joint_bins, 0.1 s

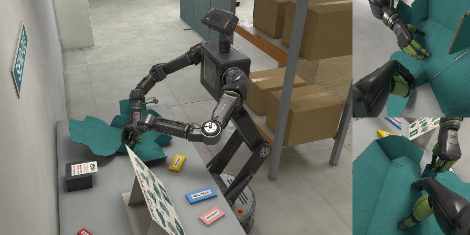R joints 59 23 -72 83 73 -53 -20, 509 15 14, 2 3 -100, 33 94 4, 96, tips 16 -14 122, 21 106 124, 3 107 125, -13 106 121, -28 104 102. L joints 59 41 -62 83 86 -50 -65, 590 149 69, 44 -1 -90, -7 100 -5, 0, tips 13 -36 124, 21 -49 125, 4 -52 124, -14 -52 123, -28 -50 109. Torso joints 460. Base. Camera 791 1600 1119, -25 -81 -53, -95 30 -1

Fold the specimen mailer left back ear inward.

128 128 128 128 128 128 128 240 128 128 128 128 128 128 128 128 128 128 128 128 128 128 128 126 131 128 134 126 129 132 0 128 128 128 128 128 128 128 128 128 128 128 128 128 128 128 128 128 128 128
